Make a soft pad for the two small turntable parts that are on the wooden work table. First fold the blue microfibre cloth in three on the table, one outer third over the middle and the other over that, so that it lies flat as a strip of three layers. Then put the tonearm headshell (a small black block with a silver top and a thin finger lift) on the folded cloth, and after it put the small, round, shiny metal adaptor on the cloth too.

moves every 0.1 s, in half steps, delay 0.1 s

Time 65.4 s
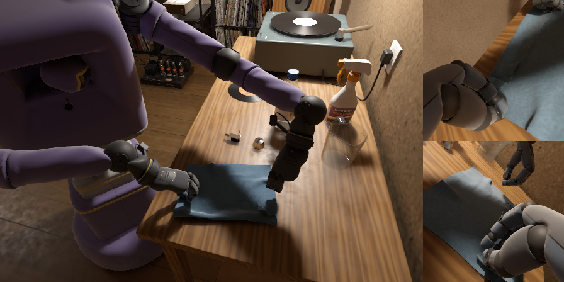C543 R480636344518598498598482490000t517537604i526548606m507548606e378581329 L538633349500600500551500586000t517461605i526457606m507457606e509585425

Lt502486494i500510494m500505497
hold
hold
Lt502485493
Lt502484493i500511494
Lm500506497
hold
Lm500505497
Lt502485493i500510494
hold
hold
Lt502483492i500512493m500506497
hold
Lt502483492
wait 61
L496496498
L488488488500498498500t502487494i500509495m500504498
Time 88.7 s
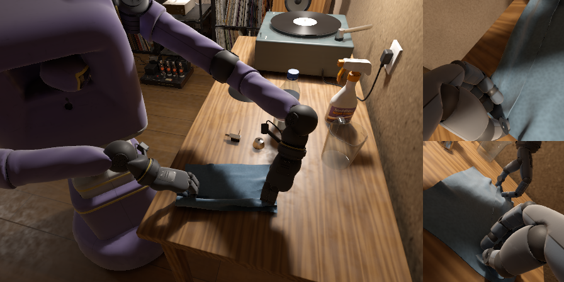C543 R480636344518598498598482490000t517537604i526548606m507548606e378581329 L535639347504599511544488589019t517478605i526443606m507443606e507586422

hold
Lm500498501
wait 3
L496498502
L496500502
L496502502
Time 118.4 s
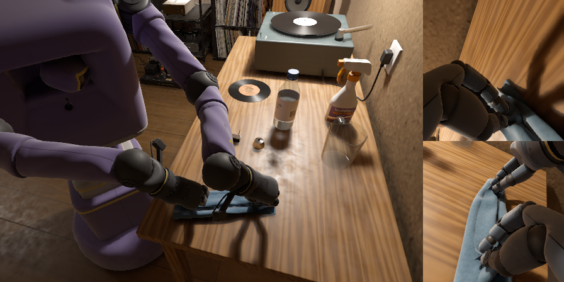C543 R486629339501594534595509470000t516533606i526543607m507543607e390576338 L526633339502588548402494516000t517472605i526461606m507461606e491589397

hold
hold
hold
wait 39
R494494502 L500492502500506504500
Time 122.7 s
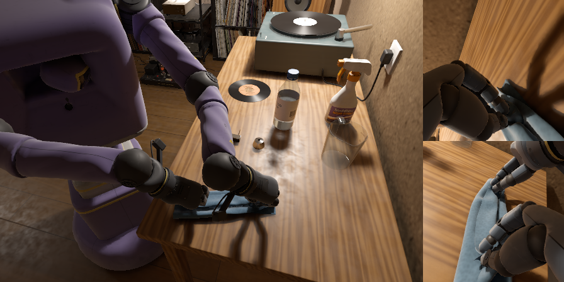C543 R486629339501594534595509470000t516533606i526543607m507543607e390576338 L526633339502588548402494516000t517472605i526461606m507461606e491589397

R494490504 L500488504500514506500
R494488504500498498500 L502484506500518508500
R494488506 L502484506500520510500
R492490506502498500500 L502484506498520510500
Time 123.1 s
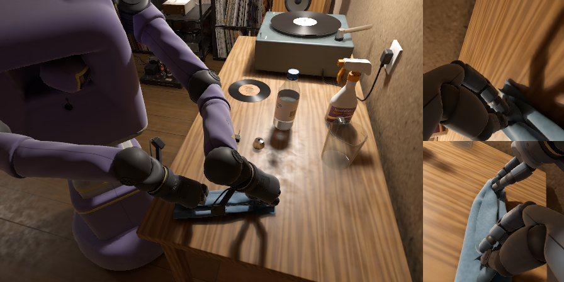C543 R486628339502594534595509471000t516533606i526543607m507543607e389575337 L527632339502588548404489526000t517472605i526461606m507461606e494589401

R492490508502498500500 L502486506498518510500
R492490506500498498500 L502486506500516510500
R494490502 L500488504500512508500
R494494502500498500500 L500492502500506504500
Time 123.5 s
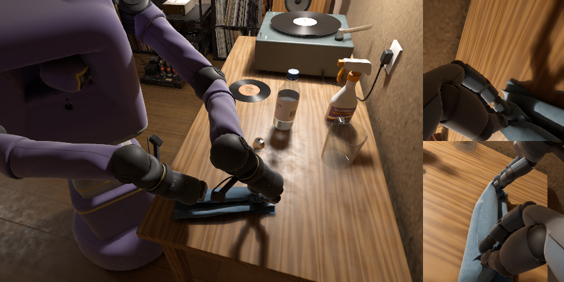C543 R485627340502594534596508473000t516533606i526543607m507543607e388575335 L527629340502588547409481538000t517472605i526461606m507461606e497589404

L500496502500502500500
hold
hold
hold
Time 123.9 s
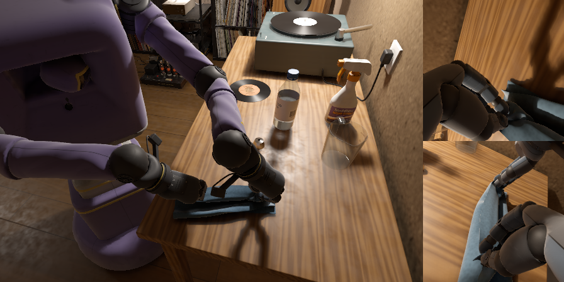C543 R485626340501594535596508473000t516533606i526543607m507543607e388575335 L528629340502588547410481540000t517472605i526461606m507461606e497589404

hold
hold
hold
hold
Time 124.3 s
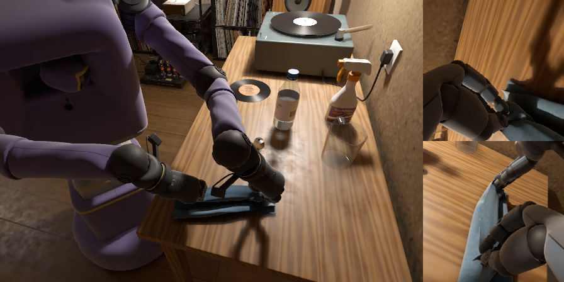C543 R485626340501594535596509473000t516533606i526543607m507543607e388575335 L528629340502588547410481540000t517472605i526461606m507461606e497589404

hold
hold
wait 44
R496496494500502500500 L498496494502502500500
R494498486502504500500 L498498486502506502500
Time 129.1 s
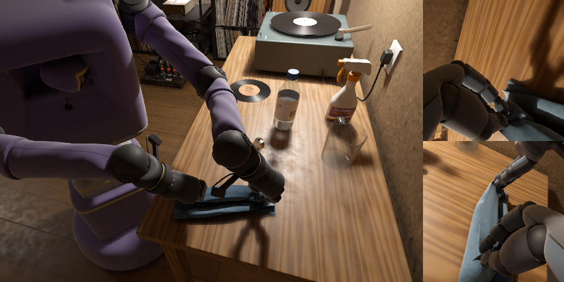C543 R485627340501594535596509473000t517533606i526543607m507543607e388575335 L528629340502588547410481540000t517472605i526461606m507461606e496588404

R494502482504504502500 L498502480502506502500
R494504482504504502500 L498506482504506502500
R494504486502506502500 L496508486504506502500
R494504488502506502500 L496506490502506502500
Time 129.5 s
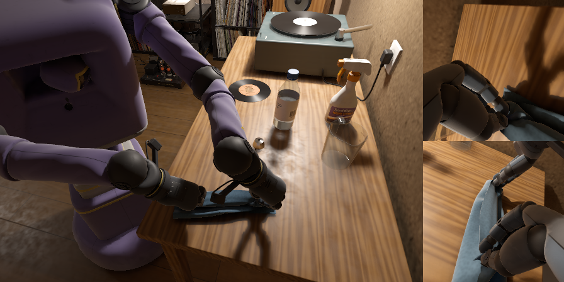C543 R485628336501593537595510470000t517533606i526543607m507544607e388575336 L528631336502587550412478543000t517472605i526461606m507461606e494586399

R496502494 L496502494
R496498500
L498496502
hold
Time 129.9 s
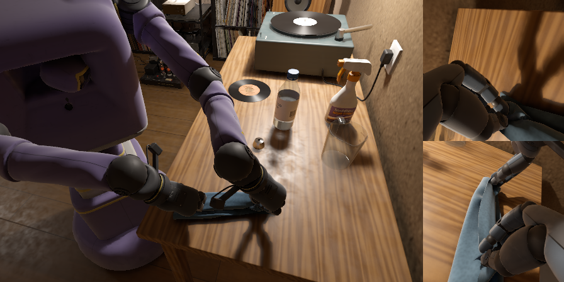C543 R484628335501593538594511469000t517533606i526543607m507544607e389575337 L528632335503587550414477545000t517472605i526461606m507461606e493586398

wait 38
Rt504529485i500481488m500489494 Lt503472488i500516489m500508495
Rt502515494i500494495m500500498 Lt501484495i500503496m500497499
Rt501493499i500513499m500517501 Lt500504500i500485501m500481501
Rt500481500i500522500m500520500 Lt499518501i500471501m500472502
Rt500476500i500523499 Lt499523501i500472500m500476500
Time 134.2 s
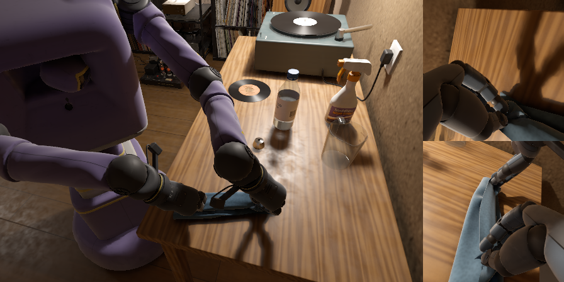C543 R484628335501593537594511469002t517533605i526550607m507550607e389575337 L528632335503587550413477544002t517470605i526453607m507453607e493586398

Rt500483500i500514499m500514499 Lt499517500i500482499m500487499
Ri500506500m500506500 Lt500506499i500493499m500493499
Rt500499500m500502500
hold
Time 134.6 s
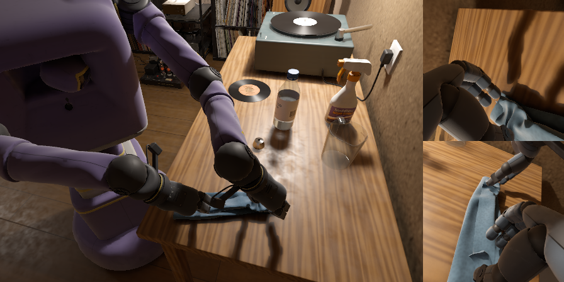C543 R484628335501593537594511469040t517512605i526568607m507568607e389575337 L528632335503587550413477545043t517489605i526431607m507431607e493586398

hold
R494496502 L500496500
R488494498 L504494496
R484492494 L508490492
R482488490 L510486488
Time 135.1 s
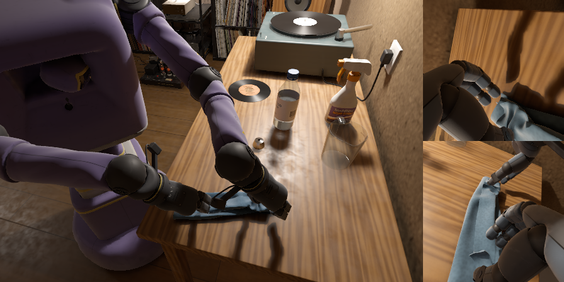C543 R483628334501593537594511469040t517513605i526568607m507568607e387575335 L529631334503586550413477544044t517489605i526430607m507430607e493585397

R484486492 L508486486
R488490496 L504490492
hold
hold
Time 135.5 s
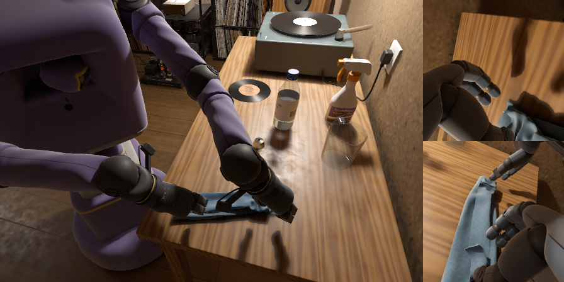C543 R481626333501593537594511469040t517513605i526568607m507568607e385575332 L531630331503586550413477544044t517489605i526430607m507430607e492582394

R492490502498500500500t500502500i500498500m500498500 L494490504496506504500t500497500i500503500m500503500
R486480502496500500500t500504500i500497500 L490482504492512508500t500487500i500512500m500512500
R480472502494500500500t500501500i500499500m500499500 L482476508488520512500i500512500m500512500
R474468502492500498500t500501500i500499500m500499500 L476474510484528514500t500489500i500512500m500512500e531512545
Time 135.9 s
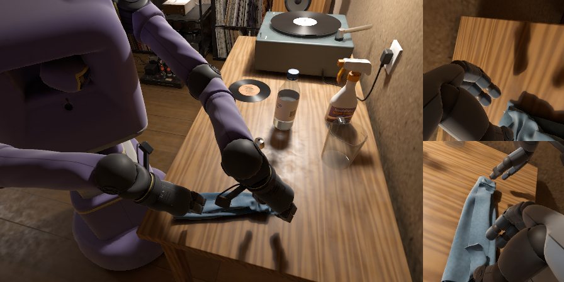C543 R480624333501593536594511468036t517515605i526566607m507566607e382573329 L530628332502588547417475551031t517483605i526437607m507437607e495584399

R468470505492500498500 L476480512482532512500t500491500i500511500m500511500e531516553
R466476505492500498500 L474486514482532508500t500492500i500506500m500506500
R468482503490498498500 L472494516482530506500t500498500i500505500m500505500
R470486503486498496500 L472496516480532504500t500497500
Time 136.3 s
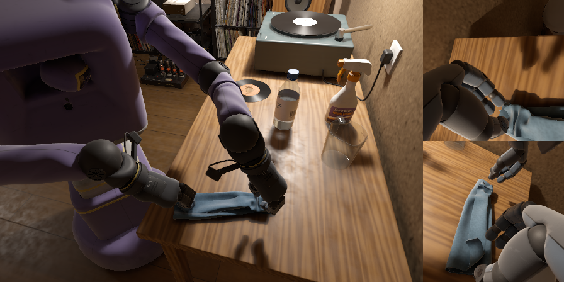C543 R474619333503596529594507468035t517515605i526566607m507566607e375571322 L525625334504594534434477571009t517472605i526448607m507448607e501589412

R468488505486498494500 L472498516480532504500t500499499i500503499m500502499
R464490507486498494500 L468498519480532506500t501493498i500506498m500504499
R460490505486498496500 L466500519480532506500t500498499i500502499m500501499
R460490505486498496500 L468500521482532504500t500495499i500504499m500502500
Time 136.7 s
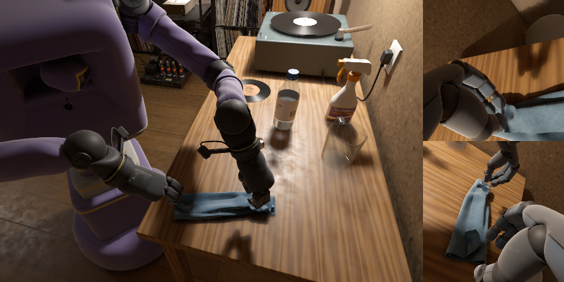C543 R467617334506598519595500469035t517515605i526566607m507566607e368569317 L518625337506598519454486588002t517469604i526452606m507452606e504593425

R460490505486498494500 L468500521482532504500t501492498i500506497m500502499
R460492505486498494500 L468500519480530504500
R460492505486498496500 L468500519480530506500t500504502i500496501m500496501
R462490505486498496500 L468500519480532506500
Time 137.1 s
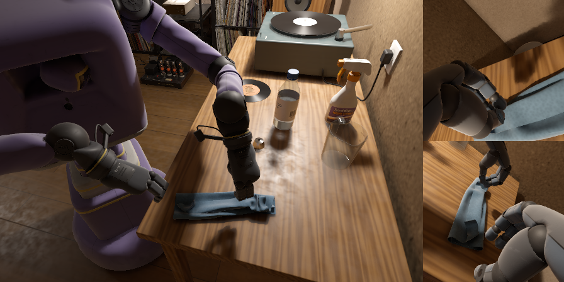C543 R459616334509599508595493470035t517515605i526566607m507566607e360568313 L512626340506600503476498597000t518464603i526455605m507455605e505596436

R462490505488498494500 L468500519480532504500
R462490505488498494500 L470500519482530504500
R468494505490498496500 L478498514486524504500
R478496502492498498500 L484498510490516502500e504494518
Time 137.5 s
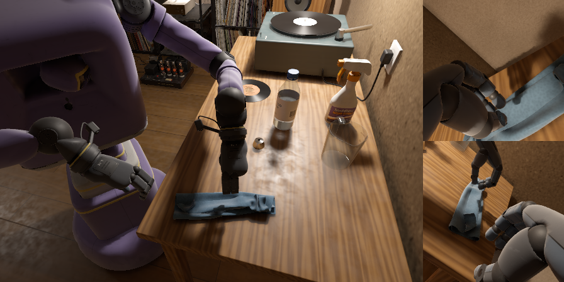C543 R452614335513599498595487472035t517515605i526566607m507566607e354568311 L505627344501599489499511599004t517470606i526450606m507450606e506596446

L490498504496508502500
R496496502 L496498502
R498496502
hold
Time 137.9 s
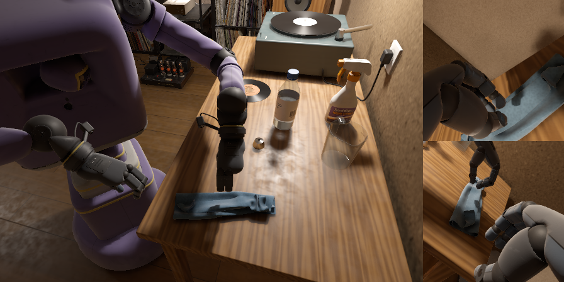C543 R450614335514599496595486473035t517515605i526566607m507566607e353568310 L504627344499599486504514599004t517470606i526450606m507450606e506595447

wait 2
R498498500
L498498500
R498500500
hold
R498498500
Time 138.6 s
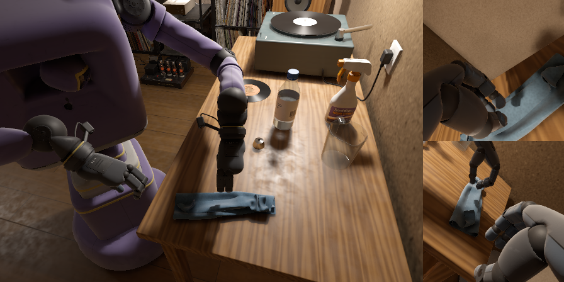C543 R450614334514599496595486473035t517515605i526566607m507566607e353568310 L504627344499599486504514599004t517470606i526450606m507450606e506595447

hold
L498506502
L498520502498502498500
L498530502
L498532502496500500500
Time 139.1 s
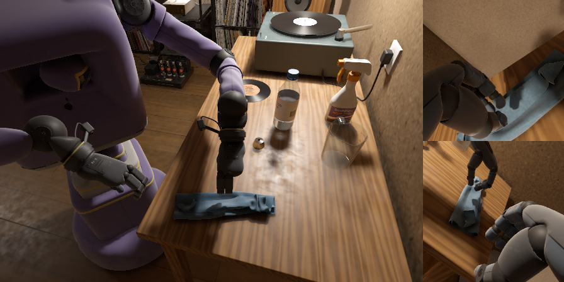C543 R450614334514599496595486473035t517515605i526566607m507566607e353568310 L504631344499599485505515599004t517470606i526450606m507450606e506596447

L498522502
L498510502
L498500500500500498500
hold
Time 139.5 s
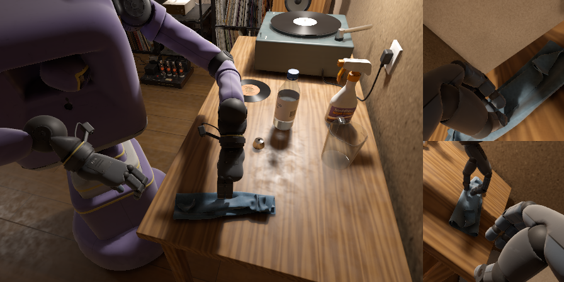C543 R450614334514599496595486473035t517515605i526566607m507566607e353568310 L504635345499599484504516599004t517470606i526450606m507450606e505598448

hold
L498498500
L498502500
L498506502
L498508502
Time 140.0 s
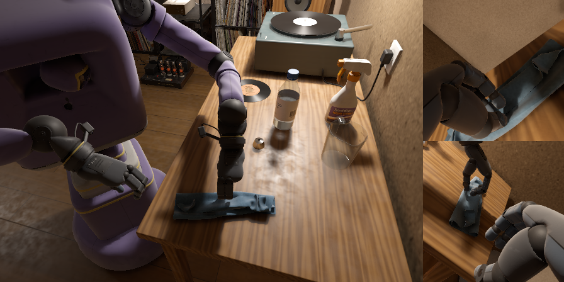C543 R450614334514599496595486473035t517515605i526566607m507566607e353568310 L504635344500599484504516599004t517470606i526450606m507450606e504598448

L498510500
L498510500
L498510502
L498508502
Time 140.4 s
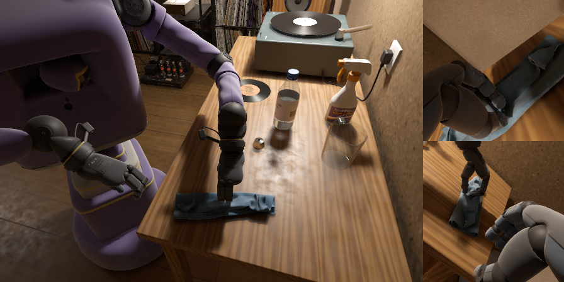C543 R450614334514599496595486473035t517515605i526566607m507566607e353568310 L504638344500599484505516599004t517470606i526450606m507450606e504599448

L498496500
L498496500
Lt499501500
hold
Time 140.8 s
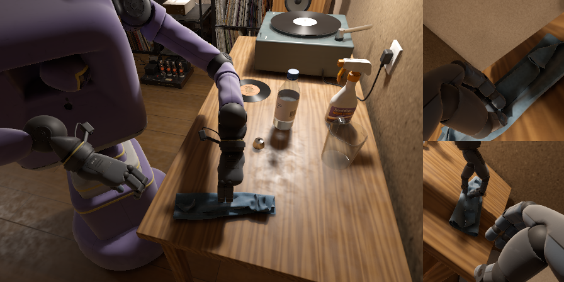C543 R450614334514599496595486473035t517515605i526566607m507566607e353568310 L504638344500599484505516599004t517470606i526450606m507450606e504599448

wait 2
L498498502
hold
L496502502
L496504500
L498506500
hold
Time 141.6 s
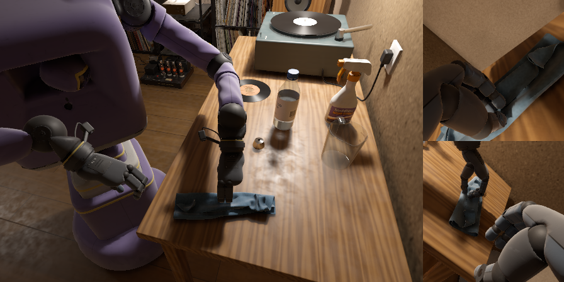C543 R450614334514599496595486473035t517515605i526566607m507566607e353568310 L504638344500599484504516599004t516469605i526450606m507450606e504599448

hold
Lt500504501i500497500m500497500
L496504496506500502500t500518500i500485500m500487500
L496504486514500502500t501522500i500485500m500487500
L496504482514500500500t501523499m500488500
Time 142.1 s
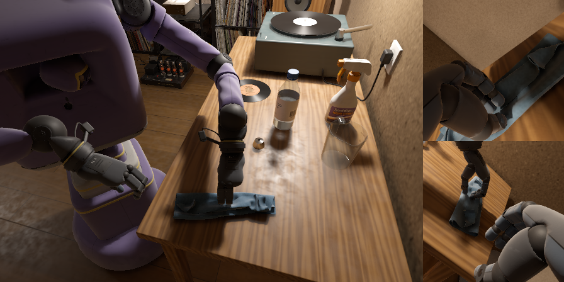C543 R450614334514599496595486473035t517515605i526566607m507566607e353568310 L504638343499599488504512599021t516477605i526440606m507440606e504599444

L496504484512500500500t501520499m500495500
L498504492508500500500t501515499
Lt501512500
L498502502t500496501i500504499m500502500
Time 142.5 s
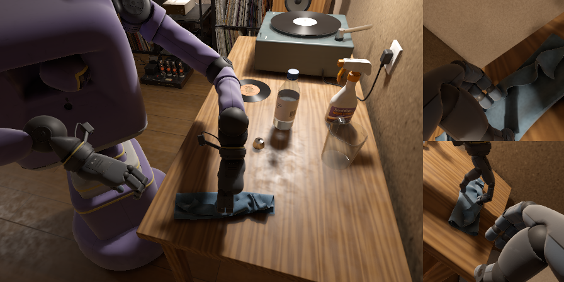C543 R450614334514599496595486473035t517515605i526566607m507566607e353568310 L504638340499600494504506600042t517493604i526435606m507435606e504599440

Lt500482499i500510497m500505499
Lt501470496i500517495m500509498
Lt502471494i500516494m500508498
Lt501483496i500512496m500505499
